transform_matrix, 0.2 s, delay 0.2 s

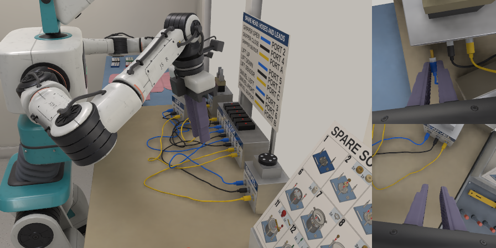R 405 -350 1101, 19 4 -98, 24 -97 1, 23. L 614 387 889, 17 -2 -99, -9 -100 1, 12. Base. Camera 175 -1088 1497, 23 87 -43, 97 -25 1
right matrix: 0.951 0.241 0.191 0.405 0.238 -0.970 0.042 -0.350 0.195 0.006 -0.981 1.101; gripper: 0.023
left matrix: 0.981 -0.095 0.169 0.614 -0.092 -0.995 -0.025 0.387 0.170 0.009 -0.985 0.889; gripper: 0.012
base: 0.000 0.000 0.000

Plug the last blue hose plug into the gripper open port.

left matrix: 0.986 -0.081 0.147 0.623 -0.080 -0.997 -0.010 0.386 0.147 -0.002 -0.989 0.889; gripper: 0.000
